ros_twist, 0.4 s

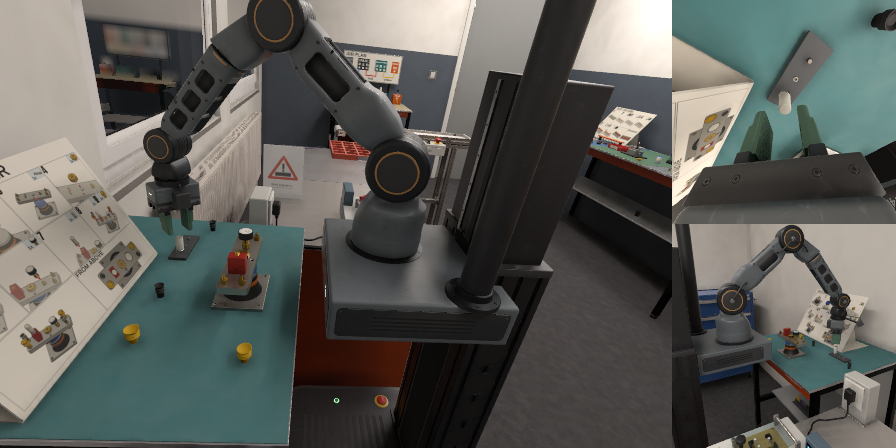R 513 -118 81, 0 1 -100, -75 -66 0, 33. Base. Camera 234 634 480, -10 -89 -44, -99 6 10

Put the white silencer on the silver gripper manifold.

twist: {linear: {x: 0.000, y: 0.000, z: -0.012}, angular: {x: -0.01, y: -0.01, z: 0.01}}
gripper: {position: 0.033}
cmd_vel: {linear: {x: 0.000, y: 0.000}, angular: {z: 0.000}}
